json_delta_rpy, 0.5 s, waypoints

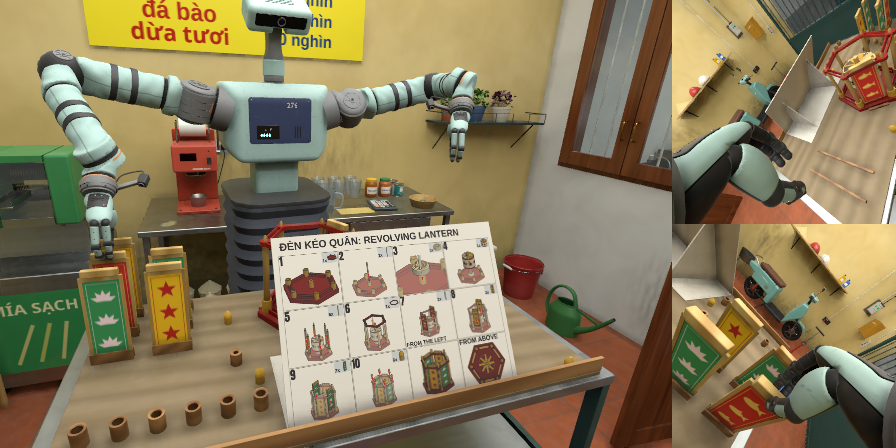R 428 -443 194, 8 -1 -100, 99 -9 8, 8, tips 13 27 104, 18 47 105, 3 48 105. L 410 366 350, 0 0 -100, -87 50 0, 29, tips 12 -19 104, 17 -60 106, 3 -60 105. Base. Camera 1237 -321 510, -87 38 -33, 39 92 3

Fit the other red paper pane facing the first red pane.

{"right": {"position": {"x": 0.0, "y": 0.0, "z": 40.0}, "rotation": {"roll": 0.1, "pitch": 0.6, "yaw": 0.5}, "grip": 0.00, "thumb": {"thumb_x": 0.9, "thumb_y": 10.4, "thumb_z": -3.4}, "index": {"index_x": -0.3, "index_y": -7.1, "index_z": -2.7}, "middle": {"middle_x": 0.2, "middle_y": -3.7, "middle_z": -1.5}}, "left": {"position": {"x": -0.2, "y": 0.8, "z": -0.6}, "thumb": {"thumb_x": 0.1, "thumb_y": 0.2, "thumb_z": 0.0}, "index": {"index_x": 0.0, "index_y": -0.1, "index_z": 0.0}, "middle": {"middle_x": 0.0, "middle_y": 0.7, "middle_z": -0.1}}, "base": {"forward": 0.1, "left": 0.0, "turn_left": 0.0}}
